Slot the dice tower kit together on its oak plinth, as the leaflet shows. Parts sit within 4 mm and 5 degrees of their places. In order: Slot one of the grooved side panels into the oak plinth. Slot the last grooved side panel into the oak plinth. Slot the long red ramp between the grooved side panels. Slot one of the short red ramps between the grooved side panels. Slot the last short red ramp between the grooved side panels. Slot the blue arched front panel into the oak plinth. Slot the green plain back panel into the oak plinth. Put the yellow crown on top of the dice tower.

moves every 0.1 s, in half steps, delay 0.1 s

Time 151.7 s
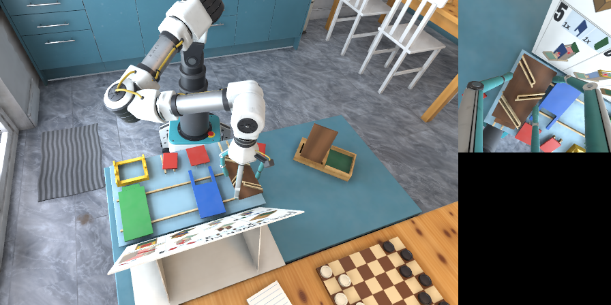C551 R522682368506600499408505462092t500440703i541527700m459526700e436636402

R601416543495466463500
R611408550493462459500
R614400553492458456500e539514485
R611398557491456454500e539512485
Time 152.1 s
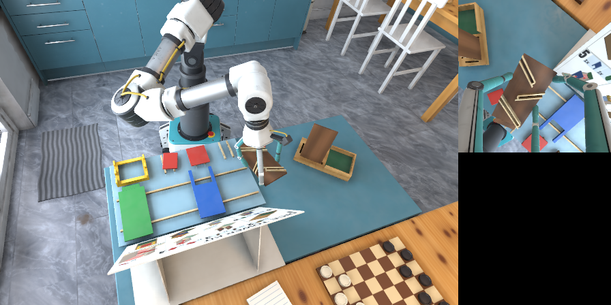C551 R540669375526596498420521445092t500440703i541527700m459526700e441638400

R610398557491454454500
R610398559492454451500
R611398561492452451500
R610398564490450452500
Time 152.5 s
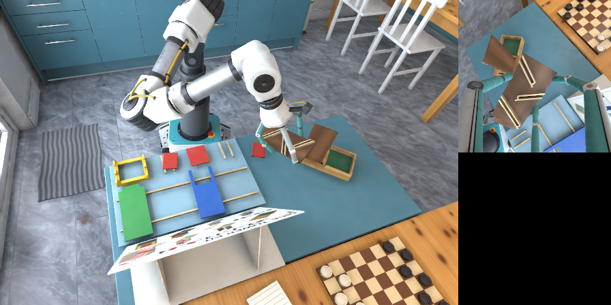C551 R559653384549587503443535426092t500440703i541527700m459526700e448640397

R607400567489448450500
R603404567488446451500
R595410570489444450500e549508488
R587414571488444451500
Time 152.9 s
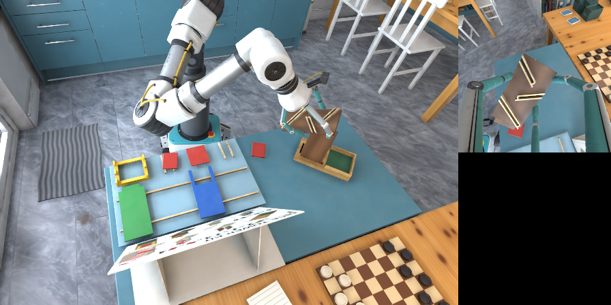C551 R577637394567573515476540412092t500440703i541527700m459526700e457641395

R581420572488444453500
R576424572488444453500
R571428570489442455500
R565436570490440456500
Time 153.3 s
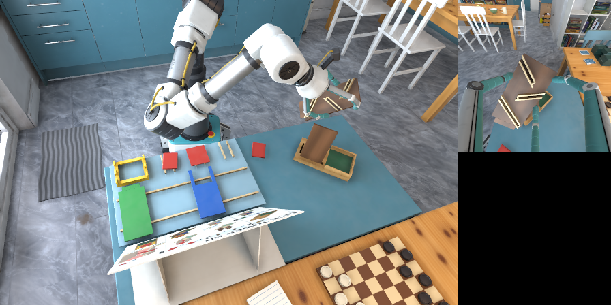C551 R590625406576557533513536408092t500440703i540527700m459526700e465642392

R558452564489440459500
R552472560489438459500
R548504556490438461500
R542534552490436461500
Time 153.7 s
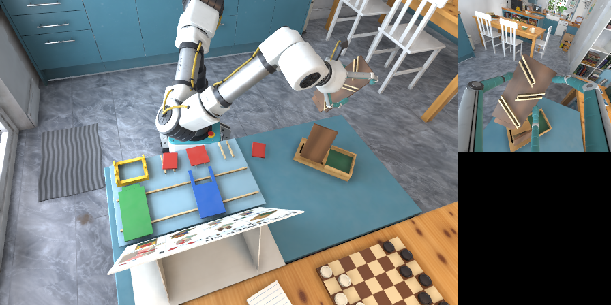C551 R599619417572544554549524416092t500440703i540527700m459526700e473641390

R535558550491436465500
R527570547490438467500
R522572541490442472500
R517566534492448475500e552490495
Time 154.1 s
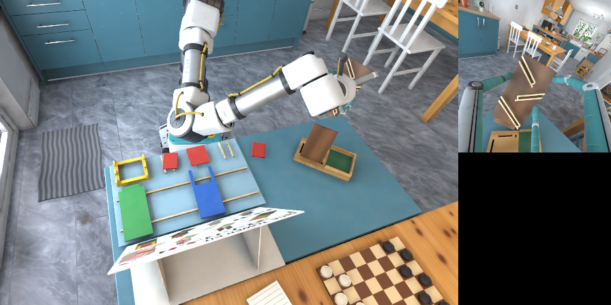C551 R603629425557535574577509437092t500440703i540526700m459526700e481642391

R512552523494458481500
R507538517494468487500
R502524510496480491500
hold
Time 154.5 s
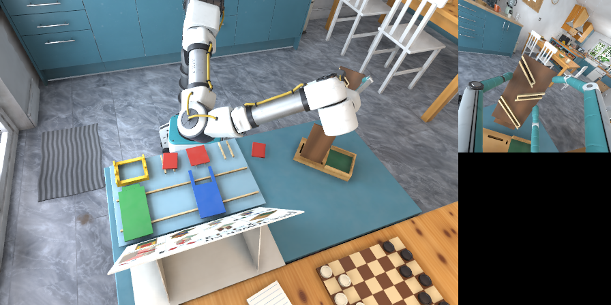C551 R604636429544533583588500453092t500440703i540526700m459526700e487641390

R499506503
hold
hold
hold
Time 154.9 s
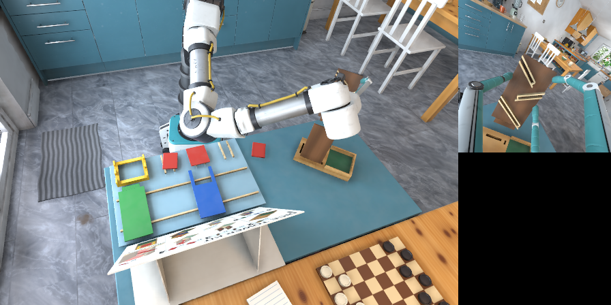C551 R604637429543533584589499455092t500440703i540526700m459526700e488641390

hold
hold
hold
R494496502
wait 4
R492500492507498497500
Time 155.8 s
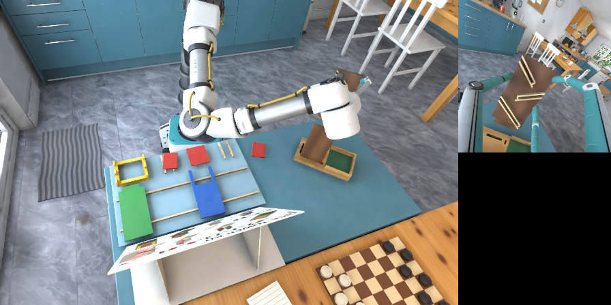C551 R604637429543533584589499455092t500440703i540526700m459526700e488641390

R487502484517498493500
R481504471529498487500
R478506464536498482500
R476508460540500481500
